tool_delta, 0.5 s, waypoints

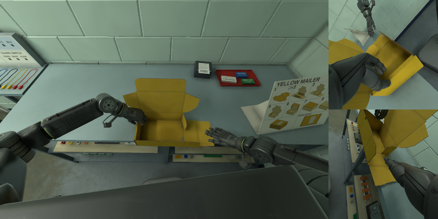R 273 609 190, -2 100 2, -67 -3 75, 24, tips 46 87 63, 22 120 81, 4 127 88, -15 123 81, -34 103 71. L -133 566 290, 0 100 10, -100 0 5, 24, tips 12 -21 104, 17 -58 105, 4 -56 105, -10 -56 102, -23 -56 92. Base. Head -7 56. Camera 1459, 0 83 55, 100 0 0

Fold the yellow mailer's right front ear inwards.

R509490498500500500501t501499499i499500500m500503496r500500501 L510460490500503500517t500508501i501491500m500491500r500489500l500488500 B500500500
